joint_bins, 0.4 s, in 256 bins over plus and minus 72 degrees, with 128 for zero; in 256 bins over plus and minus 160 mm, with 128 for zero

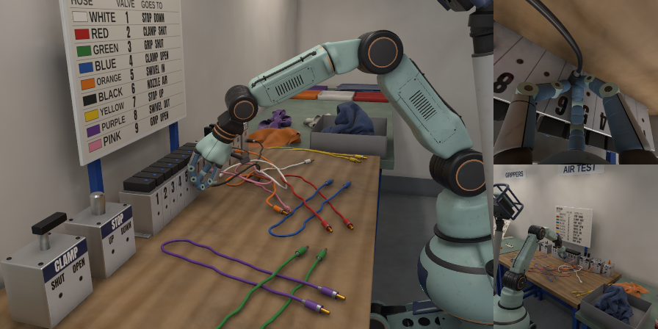R joints -19 20 83 -21 36 -59, 636 169 56, 51 1 -86, -2 100 1, 10, tips 0 -18 142, 14 -1 146, 6 0 140. Torso joints 73. Base. Camera 179 1203 461, 28 -91 -30, -96 -29 -1

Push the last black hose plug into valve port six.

127 124 135 126 126 131 46 128 128 128 128 128 128 128 128 128 128 128 128 128
